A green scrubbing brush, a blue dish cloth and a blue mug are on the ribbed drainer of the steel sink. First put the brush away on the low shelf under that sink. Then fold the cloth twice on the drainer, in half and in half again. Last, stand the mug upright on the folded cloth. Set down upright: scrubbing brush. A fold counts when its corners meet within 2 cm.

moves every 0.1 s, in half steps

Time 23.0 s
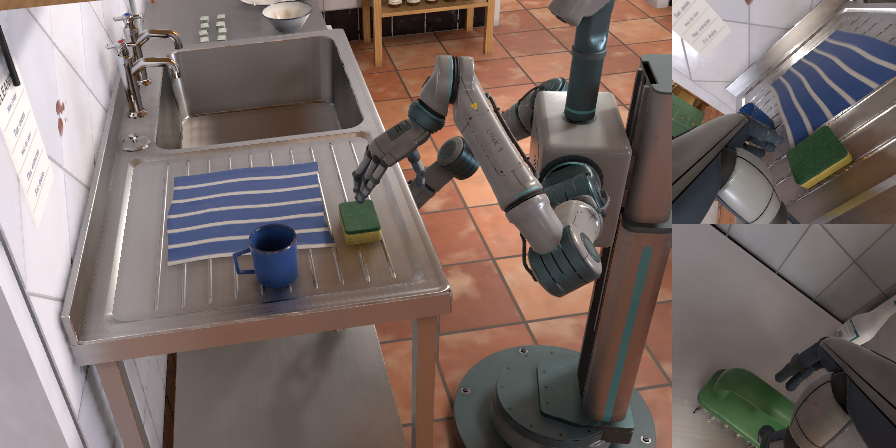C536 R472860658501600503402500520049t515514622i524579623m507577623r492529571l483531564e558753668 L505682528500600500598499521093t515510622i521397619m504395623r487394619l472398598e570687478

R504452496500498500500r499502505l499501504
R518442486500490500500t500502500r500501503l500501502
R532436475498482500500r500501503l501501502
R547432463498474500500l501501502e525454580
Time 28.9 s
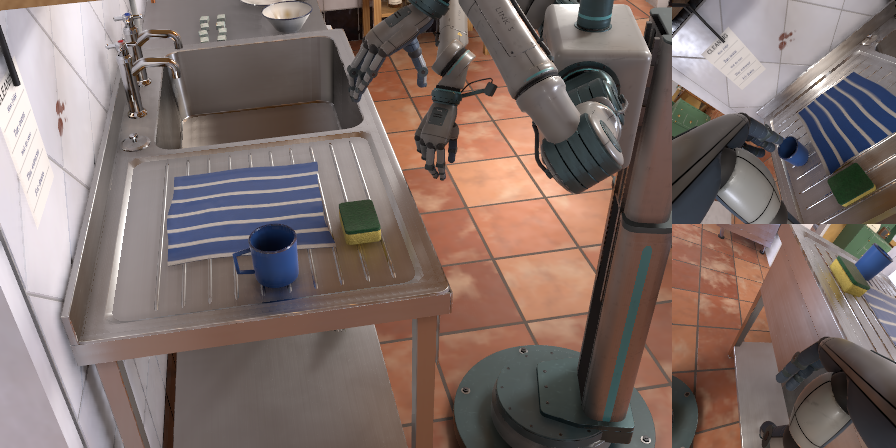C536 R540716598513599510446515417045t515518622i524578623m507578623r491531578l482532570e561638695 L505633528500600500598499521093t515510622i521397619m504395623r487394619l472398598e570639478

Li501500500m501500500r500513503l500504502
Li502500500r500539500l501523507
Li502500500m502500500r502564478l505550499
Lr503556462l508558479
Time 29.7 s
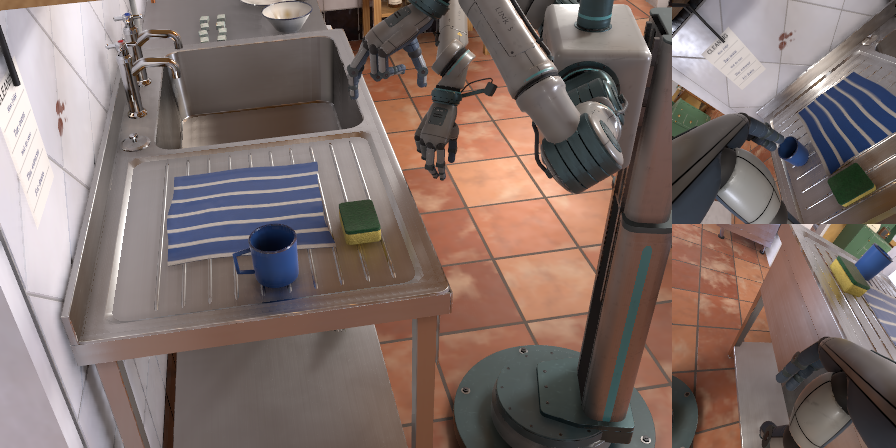C536 R540716598513599510446515417045t515518622i524578623m507578623r491531578l482532570e561638695 L505633528500600500598499521093t515510622i523397619m506395623r491468581l480467575e570639478

R494492500500502502500t500505500i500495500m500495500 Lt500488500i500511503m500512500
R488480498500506506500i500495500m500495500 Lt500488500m500512500
R478460494498512510500t500504500i500495500m500495500 Lt500489500m500512500l501500499
R470440493494516514500t500504500i500495500m500495500 Lt500488500i500511502m500512500
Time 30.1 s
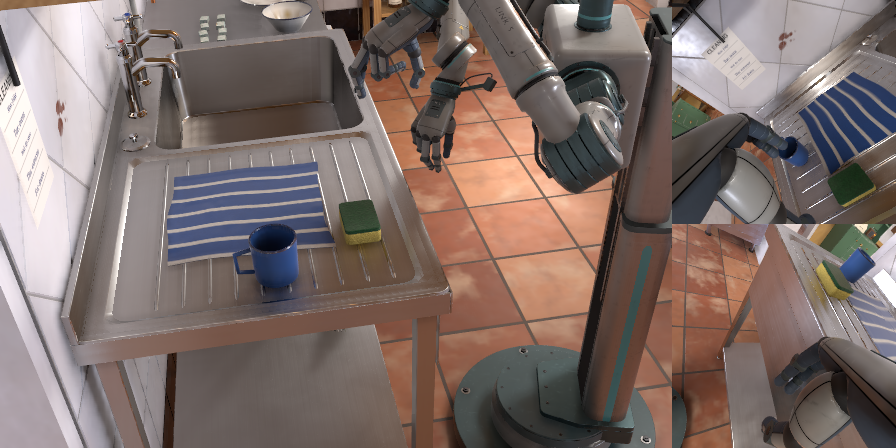C536 R536710597508599508440511420033t515523622i524571623m506571623r491531578l482532570e562635695 L504633528500600500598499521073t515496622i523408622m506409623r492468578l481468571e570639478

R454430491494522516500t500504500 L496508500t500489500i500518501m500512500
R442430487494526516500t500502499i500499500m500499500 L490520500t500492500i500515501m500512500
R426442483496528512500t500509498i500496500m500496499r500499497l501500499 L476540496500502500500t500494500m500512500
R414456481498530508500t500502500i500499500m500499500r500500499l501500500 L466558495500504500500t500495500i500506500m500512500
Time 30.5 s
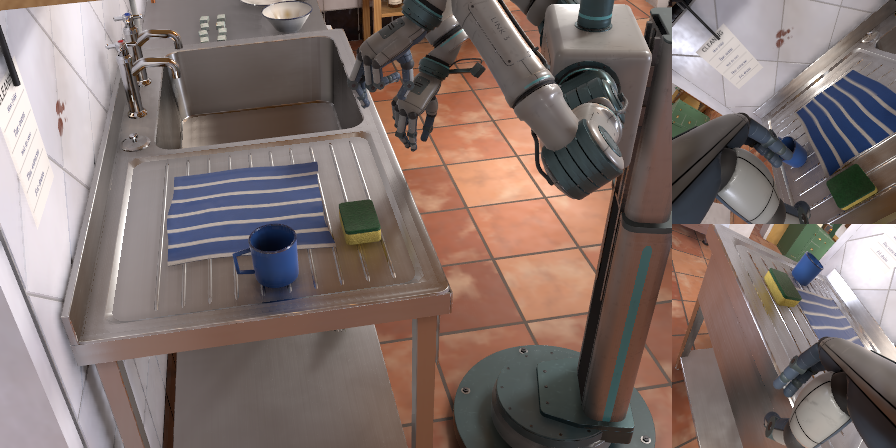C536 R522696594499600504425502434023t515529621i524567623m506567622r491531577l482532570e562629692 L501639528500600500598500520046t515485622i523424623m506425623r492468578l481468571e570641477

R404468482498534502500t500506499i500496499m500496499r500499498l501500499e467488457 L456576495500504500500t500495500i500508500m500506500
R400478480496534500500t500497501i500501500m500501501r500500501l500500501 L450586495500504500500t500493500m500505500
R398482480496534498500 L448590497500504500500t500492500
R396482482496534498500 L448590495500504500500t500498500i500502500m500501500
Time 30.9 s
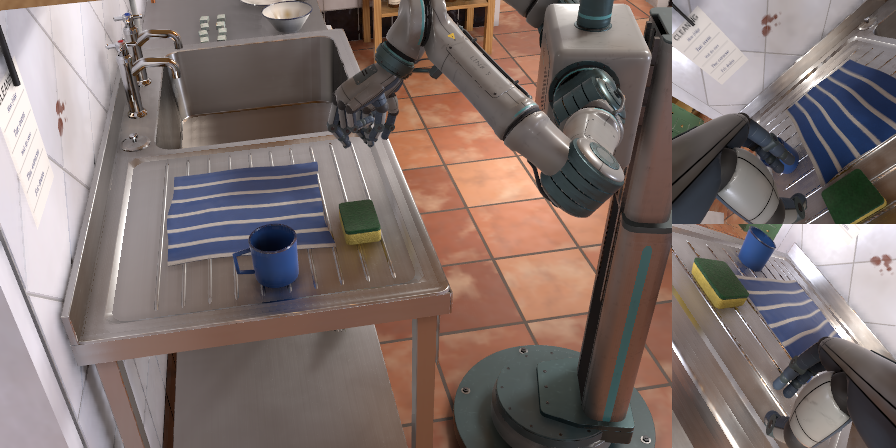C536 R500691589501600502411501455024t515528622i524567623m506567623r491531578l482532570e555627682 L490658526501600500599499517031t515477622i523431623m506431623r492468578l481468571e571648475

R396482482496534500500m500501500 L448590495500504500500t500493498i500506499m500505499r500501498l501500499
R396484480496532500500 L448590495502504500500t500498499i500501499m500501499r499500500l501500500
R400488482496532500500 L450590495502504500500t500496500i500499500m501500500
R408494484496530500500 L454588495500504502500m500498500r500500501
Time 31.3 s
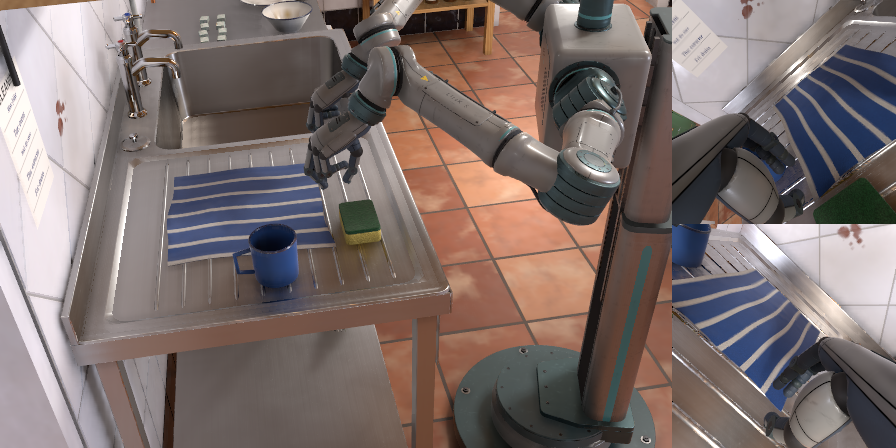C536 R478687584502600498402502478026t515527622i524568623m506568623r491531578l482532570e548627667 L480678525502600500599498514026t515474622i523433623m506433623r491469578l482468570e570651475

R428504487498524502500 L464576497
R450514493500516502500 L474564498
R474516496500508502500 L486544500
R490516500 L496526500
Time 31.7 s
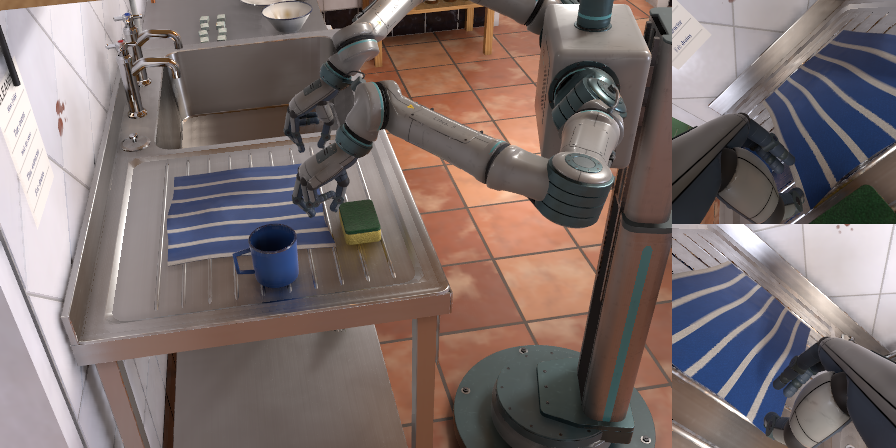C536 R469690583501600498401501488026t515527622i524568623m507568623r491531578l482532570e544630658 L475690525501600500599499513026t516473622i523432623m506432622r492469578l482468571e569652475

R498510500 L500512500
R500504500
hold
hold
hold
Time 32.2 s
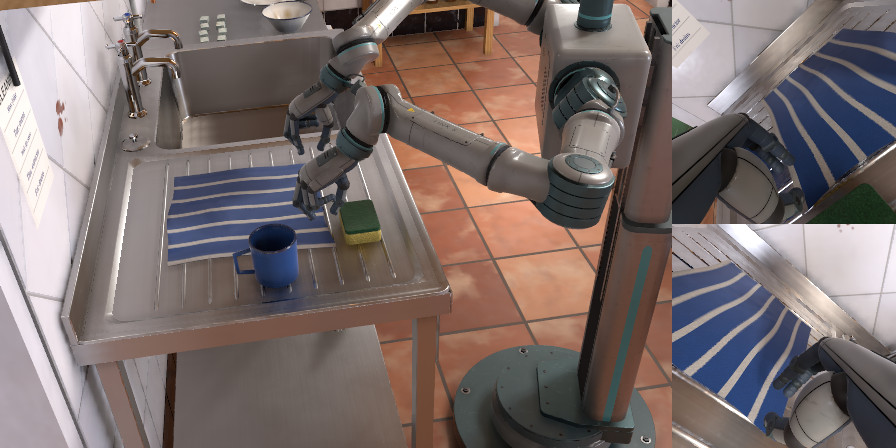C536 R468691583501600497401501488026t515527622i524568623m507568623r491531578l482532570e544631658 L475691525501600500599499513026t516473622i523432623m506432622r492469578l482468571e569653475

R498512502 L500510502
R496528502 L498526502
R492548502 L496544502
R490560502 L496556502
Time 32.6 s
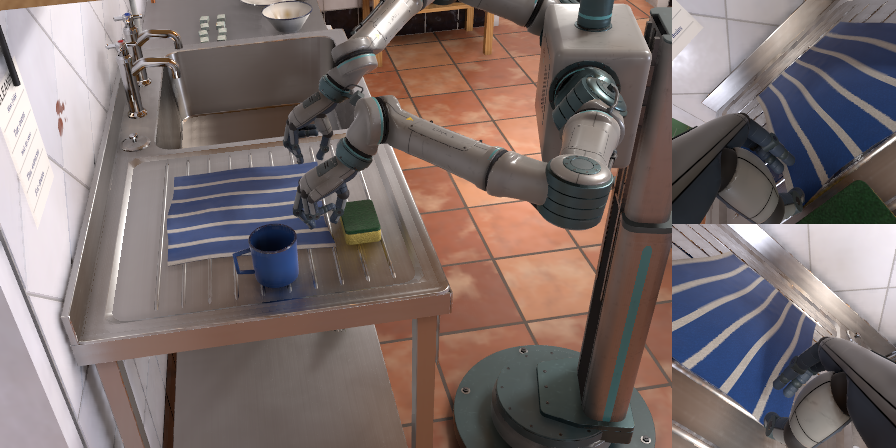C536 R467698583501600498401501488026t515527622i524568623m507568623r491531578l482532570e543633658 L474698525501600500599499513026t515473622i523432623m506432622r492469578l482468571e569654475

R490556502500498500500 L498554502500498500500
R494544502 L498542502
R498528502 L500528502
Rm500502501 L500518500t500501500
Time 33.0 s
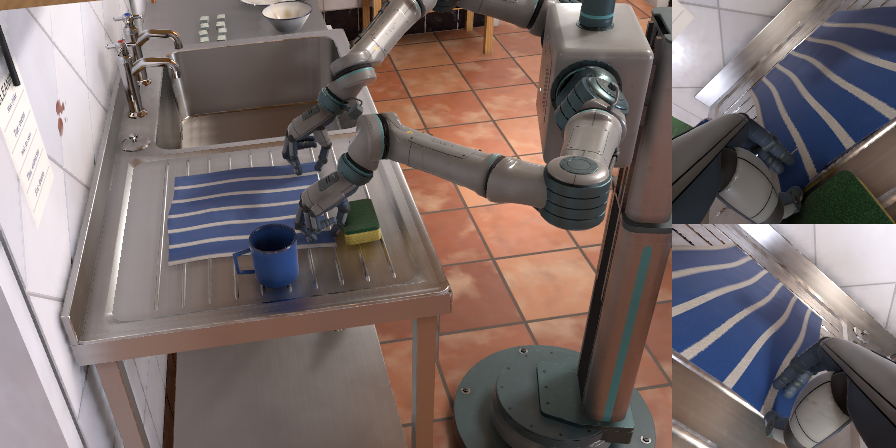C536 R466703583500600497401499487024t516528621i524568623m507567622r491531578l482532570e541637657 L475704525500600500599500514024t515471621i523432623m506432622r492469578l482468571e568654476

R498520500 L496516500
R496516500m500502501 L496514500t500503501m500500501
Rt499498501 Lt500503501i501499499
R498514500 L498512500m501499501
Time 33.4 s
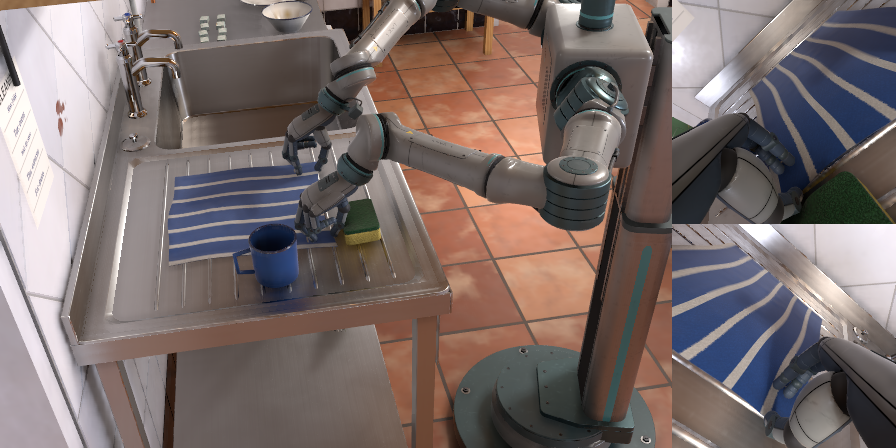C536 R466703583500600497401500487024t516528621i524568623m506567622r491531578l482532570e541637657 L474704526500600500599500514024t515472621i524432623m506433622r492469578l482468571e568654475

R498512500m500503502 Lm501498501
L498510500t501503501
Rt498498501m500504502 Li500496501m500498501
R498510500 Lt501497500i499499501m500501500r500500498l501500499
Rm500505502 Lt501492498i499502500m500503499r500501496l501501497
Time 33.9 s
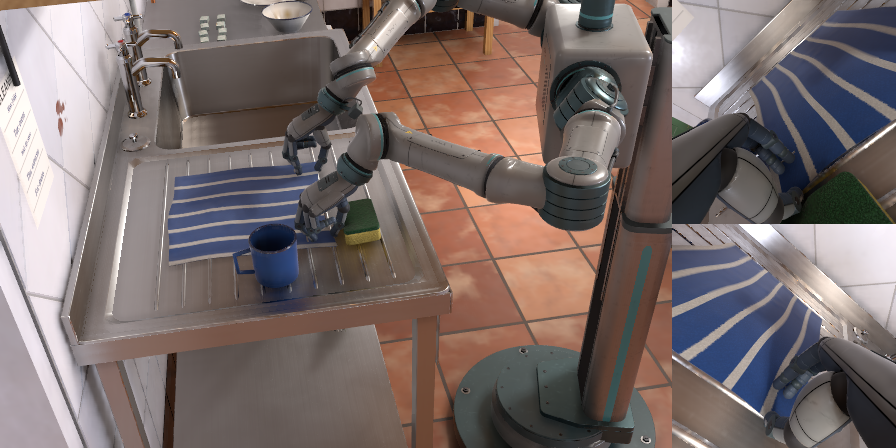C536 R466703583500600497401500487024t515528622i524568623m506566623r491531578l482532570e541637657 L474704526501600500599499514025t515471622i524430623m506434622r492469578l482468570e568654476

Lt500501501i500503500m500498501r499500500l500499500
Rt498498501m500506502 Lt500504501m500497501r500500501
Rm500506501 Lt500507501i500502500m500496501l500499502
Lt500507501m500496501
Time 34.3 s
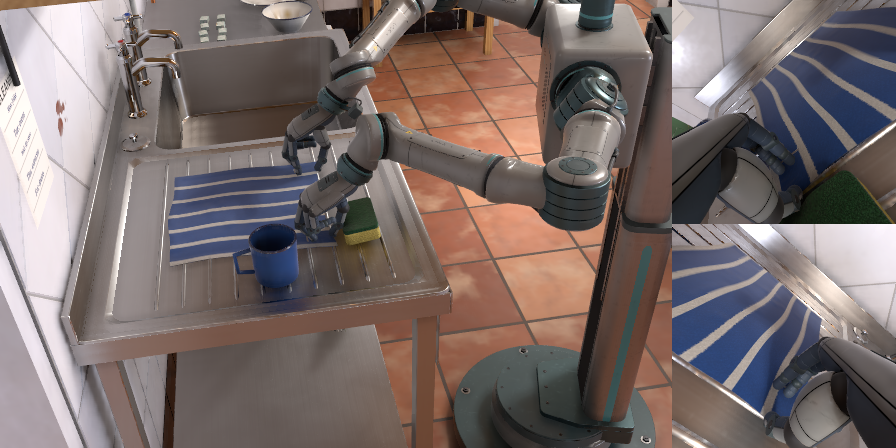C536 R466703583500600497401500487025t515528622i524568623m506568623r491531578l482532570e541637657 L474704526500600500599500514023t515471621i524432623m506434622r491469578l482468570e568654476

Rt499505500i500495500m500496500 Lt500498501i500506500m500503501
R498512502500500498500t500506500m500495500
Ri500494500m500495500 L498512498i500506499m500504500
Rt500507499i500494499m500495500 L496512498500500498500t500495500i500505499m500505500
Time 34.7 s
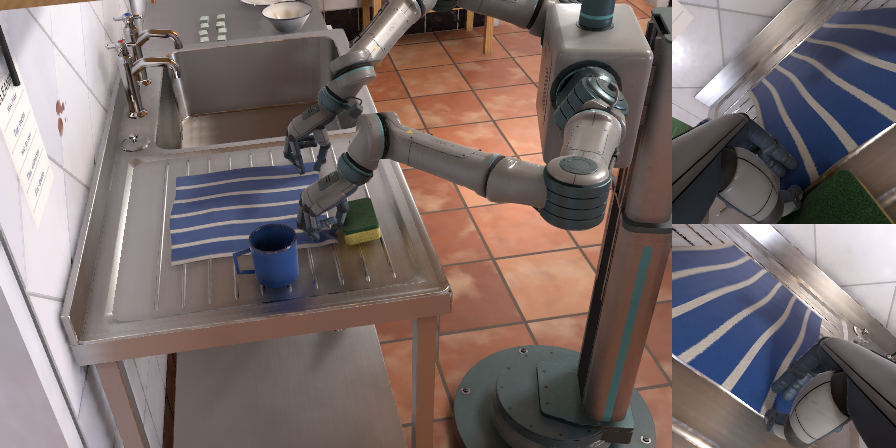C536 R467703583501600497401500487017t516531623i524562623m506564623r491531578l482532570e541637657 L474704526501600500599499514017t515470622i524439623m506437623r492469578l482468570e568654476

R496510500t499506499i500495499m500495500 L496512498t500495500m500505500
Rt499506499i500495499m500495500 L496512498500500498500t501494500m500505500
R496512500i500496499m500496500 L496510498t501494500m500505500
Rt500504500i500496499m500496501 Lt501494499m500505500
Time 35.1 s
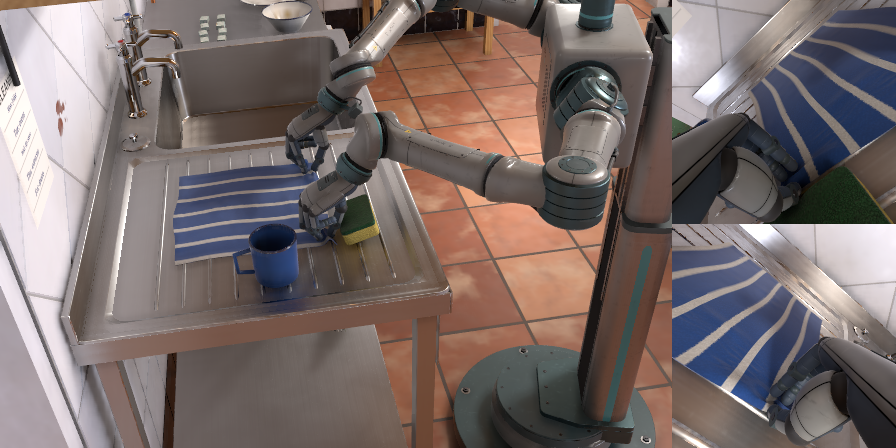C536 R466703583501600497401500487006t515536622i524556621m506557622r491531578l482532570e541637657 L474704526502600500599498514008t515465623i524441622m506444623r492469578l482468570e568654476

Rt500504500i500496499m500496501 Lt500494499m500505500
Rt500505500i500496499m500496500 Lt500494500i500495501m500505500
Rt500505500i500496499m500496500 Lt500496500m500504500
R498510500500500498500t500506500i500496499m500496501 L498510498500500498500t500495500m500505500
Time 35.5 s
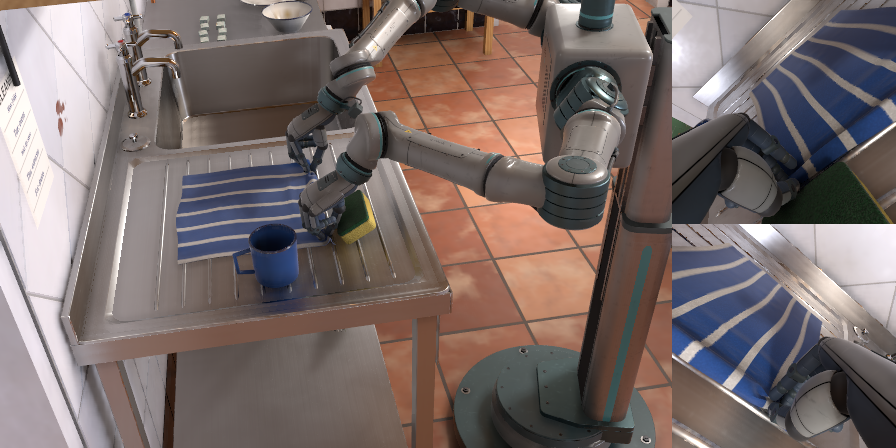C536 R466703583501600497401500487000t515539623i524551620m506552623r491531578l482532570e541637657 L474704526501600500599499514004t515461623i524437623m507448623r492469578l482468570e568654476

Rt500506500i500497499m500496501 Lt500494499i500499500
R496512500t500507499m500496500 Lt500497499i500501500m500502499
Rt500509498m500499499 Lt502485494i499508499m499508496r500500498l501500499
R498514500502500498500t500511496i499497499m500495498r500500499 Lt503473486i498514496m498514492r500501496l501501496
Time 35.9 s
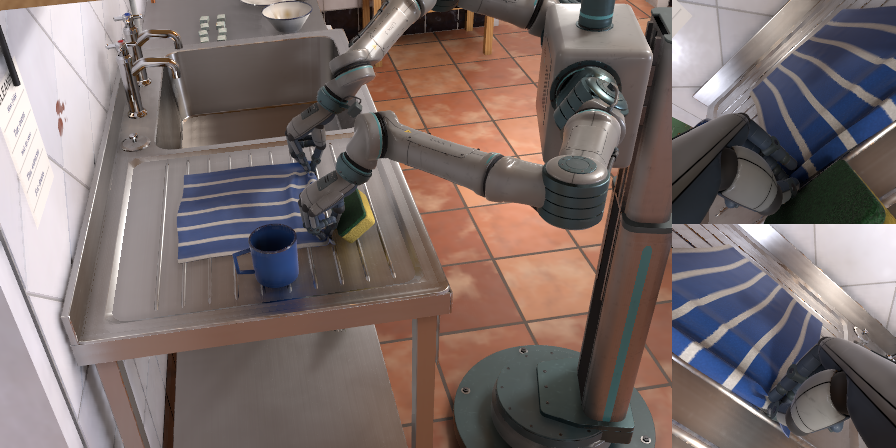C536 R466703583501600497401501487000t515540624i524549620m506551624r491531578l482532570e541637657 L474704526502600500599498514000t515460623i523441622m507449624r492469577l482468570e568654476

R498512500t502523489i497492496m499488494r500499496l501500498 Lt505466480i497516495m497518489l502501496
Rt504533482i495487494m497482490l502499496 Li498512496m497519489r500501496l502501496
Rt505535479i495486493m498481489r500499496 Lt504469482i498511496r500501496l502500496
Rt505533480r500499496l502499496 Lr500501496l501501496
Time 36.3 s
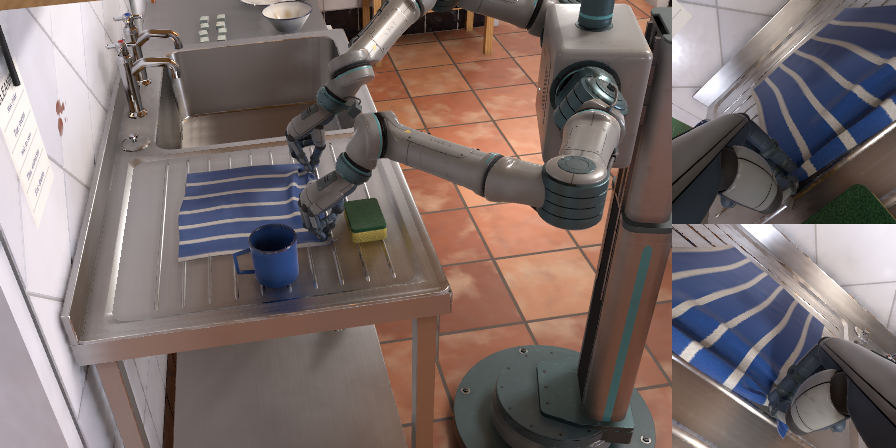C536 R466703584501600497401501487000t517542623i523547619m506548623r492530575l483531566e541637657 L474704526502600500599498514000t516458622i523445621m506450623r492470573l484469564e568654476

Rr500499496l501499496 Lt504468482i498511496r500501496l501501496
Rr500499496l501499496 Lr500501496l500501496
Rr500499496l501499496 Lr500501496
Rr500499496l501500497 Lr500501496l500500498
Rr500499496 Lr500501496l501499498
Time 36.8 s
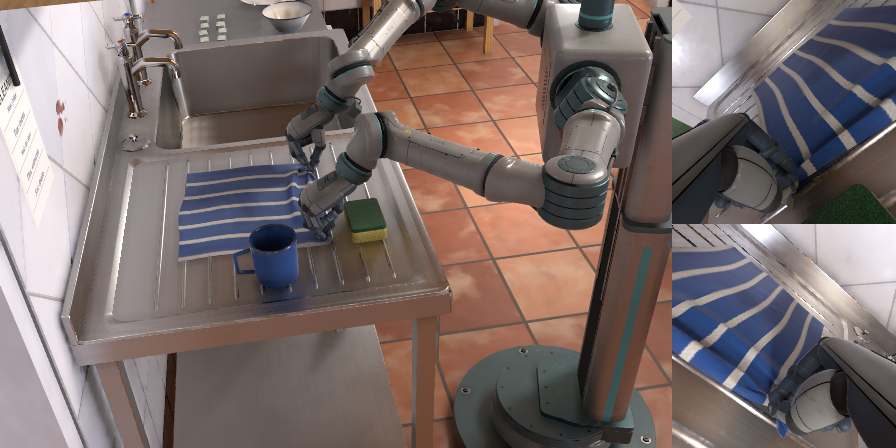C536 R466703584501600497401501487000t517542623i523548619m506547623r492528569l484530560e541637657 L474704526502600500599498514000t516457622i523444621m506449623r492472567l483470558e568654476

R498512498r500499496l500501498 Lr500500496
Rr500500496 Ll500499499
Rl500501498
Rr500500497 Lr500500497
Rr500500497
Lr500499498
R500508498r500501498 L498508498
R500502498 L498500498
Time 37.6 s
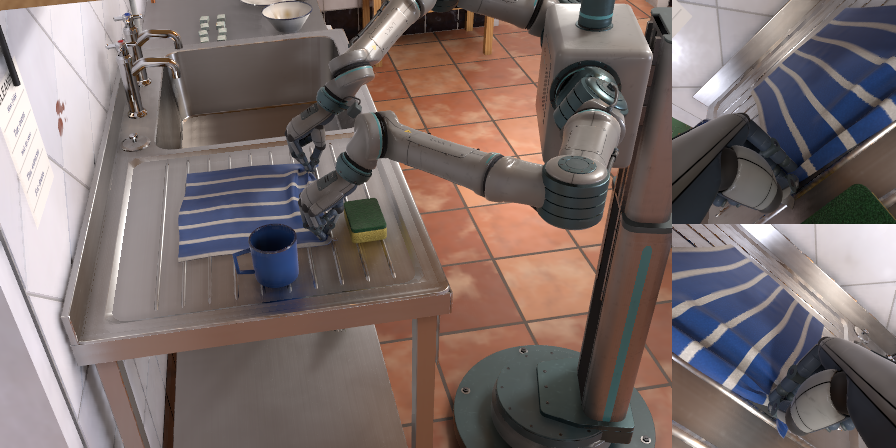C536 R466703583501600497401501487000t517542623i523548619m506547623r492528565l483531556e541637657 L474704526502600500599498514000t516457622i523444621m506449623r492471564l483469556e568654476

R500488498 L498486500
R502470500 L500466504
R506450506m498487491 L506446510t504469481
R512438512498500502500 L512432516
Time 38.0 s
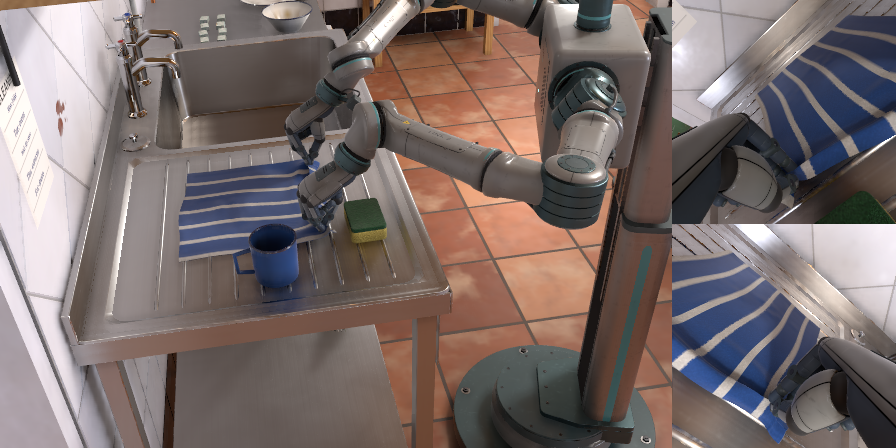C536 R466697584502600498401502487000t516544622i523548619m506544622r492529564l483531556e542634658 L474697526502600500599498514000t516457622i523444621m506449624r492471564l483469556e568653476

R518434516498500504500 L516430520500500502500
R522436516500500504500 L520432520
R526440514500500504500 L526440516
R532448509 L534452511
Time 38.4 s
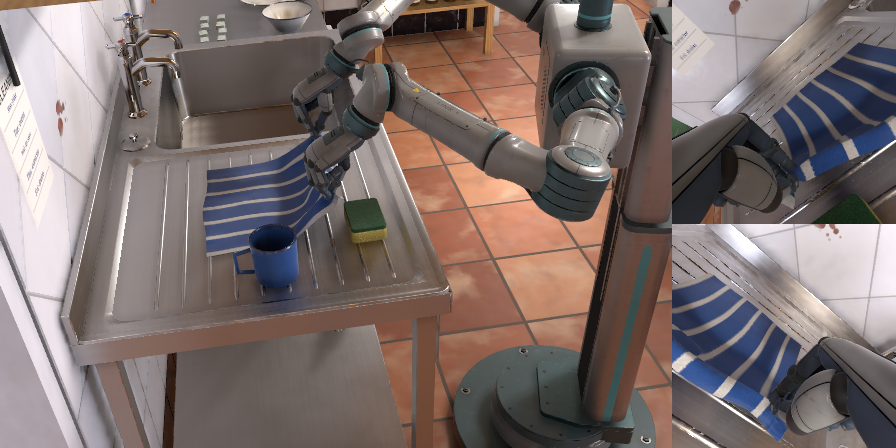C536 R471683587499600497401498487000t515544622i523548619m506544621r492529564l483531556e547626663 L479683531501600501599499514000t516457622i523444621m506449624r492471564l483469556e568650476

R532462505500500502500 L532466507
R524474504500500502500 L524478504
R514488502 L514490502500500500500
R504496502
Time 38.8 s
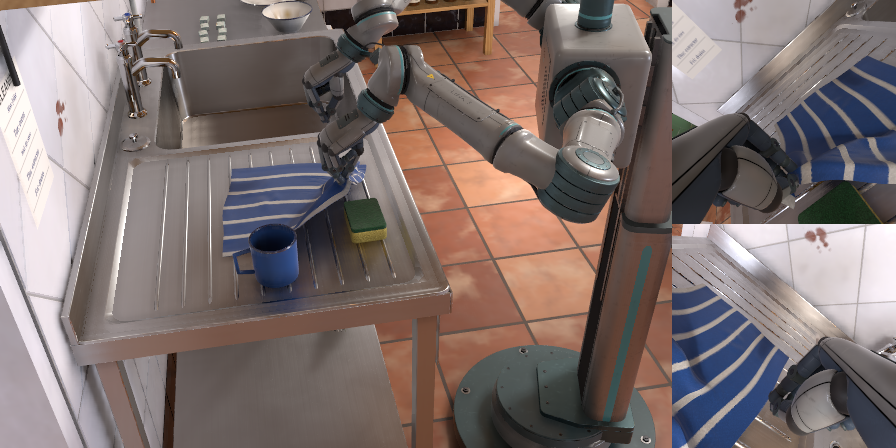C536 R476677588497600496401496487000t515544622i523548619m506544621r492529564l483531556e550622667 L484677532501600501599499514000t516457622i523444621m506449624r492471564l483469556e570650475

hold
Rt499500500i501504502m501507502r499501502l500500505
Rr499501507l500500509
Rr499501509l500500510
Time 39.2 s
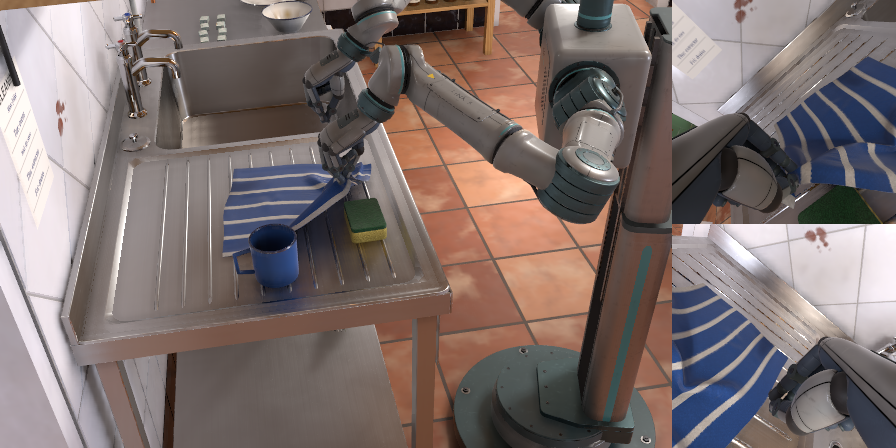C536 R476677588497600497401497487000t516543622i524551620m506548623r492530568l483531560e550622667 L484677532501600501599499514000t516457622i523444621m506449624r492471564l483469556e570650475

Rt500506498i499499500m500500499l500501508
Rt500508497i499497499m500499499r500500498l501500500
Rt499505498i499498499m500500499r500499496
Rt499503499i500499500m500501500r500500497l500500499
Rt500502499r500500501l500501503
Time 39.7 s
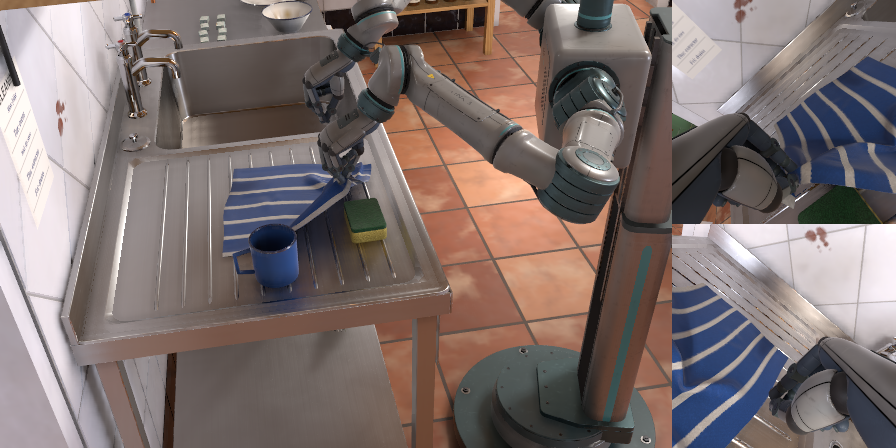C536 R476677588497600497401497487000t516544622i524552620m506550622r492530572l483531564e550622667 L484677532501600501599499514000t516457622i523444621m506449624r492471564l483469556e570650475

Rm499501500
hold
Rt500503498l500500502
hold
Rt500504498m500499500r500500499l501500501
Rr500500498l501500499
R502506496t500500499i500502500m501503501r500500499l501500500
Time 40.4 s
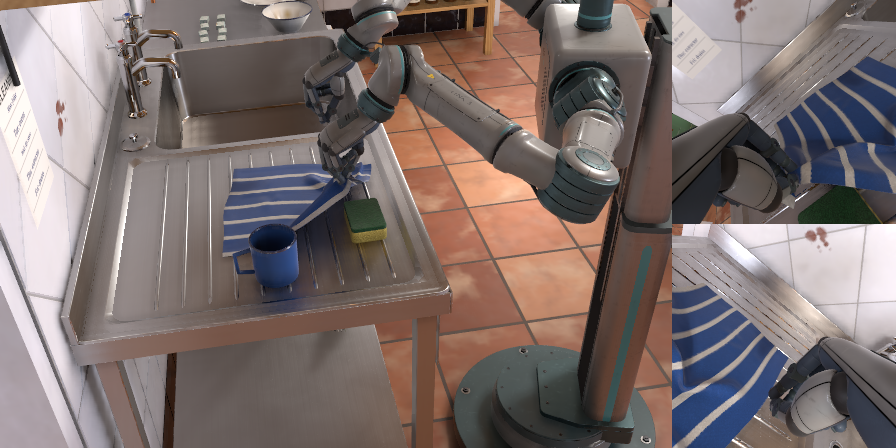C536 R476677588497600497401497487000t516544622i524552620m505549622r492530574l483531566e550622667 L484677532501600501599499514000t516457622i523444621m506449624r492471564l483469556e570650475

R506512494500502500500t500491500i500509502m501511501r500501501l500501502
R514526488498506498500t499484500i502515502m501516501r500501503l500501505
R520538482498508498500t499484501i500513502m500515501l500500504
R526546476500508498500m500509500r500500502l500501502
